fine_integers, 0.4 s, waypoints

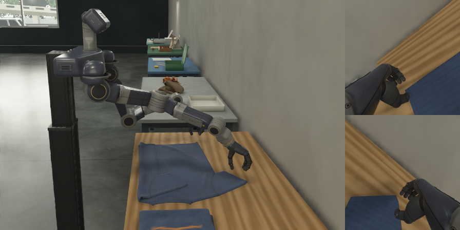R 720 -214 882, 0 0 -100, 100 3 0, 40, tips 15 19 124, 21 74 125, 4 75 125, -12 75 122, -27 77 109. L 584 270 883, 1 0 -100, -100 -3 -1, 32, tips 15 -24 124, 21 -71 125, 4 -71 125, -12 -71 121, -28 -73 109. Base. Camera 305 -1713 1572, 7 96 -28, 100 -7 1
72012,-21421,88218,21830,22583,48,4002,1485,1950,12436,2109,7427,12538,401,7475,12541,-1225,7530,12175,-2741,7731,10914,58417,26953,88268,-22541,21774,-103,3219,1494,-2379,12397,2101,-7069,12522,442,-7126,12517,-1222,-7143,12120,-2793,-7341,10916,0,0,0

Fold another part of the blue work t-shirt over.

72425,-21248,87618,21805,22571,94,4016,1478,1985,12438,2112,7416,12540,398,7468,12545,-1228,7512,12173,-2735,7713,10914,58404,26754,87668,-22545,21756,-120,3205,1564,-2351,12446,2104,-7062,12524,391,-7028,12517,-1225,-7135,12123,-2785,-7324,10915,-76,-59,-2
